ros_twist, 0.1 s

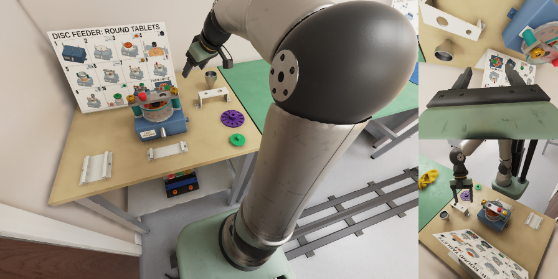R 563 18 176, 45 33 -83, -54 84 4, 76. Base. Camera 4 129 485, 59 -18 -79, -29 -96 0

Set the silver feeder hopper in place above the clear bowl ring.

twist: {linear: {x: 0.123, y: -0.182, z: -0.053}, angular: {x: -0.12, y: 0.16, z: -0.64}}
gripper: {position: 0.076}
cmd_vel: {linear: {x: 0.000, y: 0.000}, angular: {z: 0.00}}
